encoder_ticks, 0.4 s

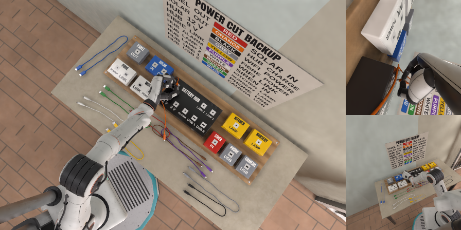R joints -31 36 114 19 -49 -64, 720 326 99, 89 -20 -41, 23 97 2, 0, tips 24 52 155, 27 77 157, 9 64 89, -14 61 79, -31 59 72. Torso joints 487. Base. Camera 529 49 1277, 7 13 -99, 86 -51 0
1697,2457,3348,2261,1493,1320,0,24,52,155,27,77,157,9,64,89,-14,61,79,-31,59,72,487,0,0,2048

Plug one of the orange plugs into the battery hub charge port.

1697,2456,3348,2261,1493,1320,0,26,63,150,28,68,152,9,65,89,-14,61,79,-31,59,73,487,0,0,2048
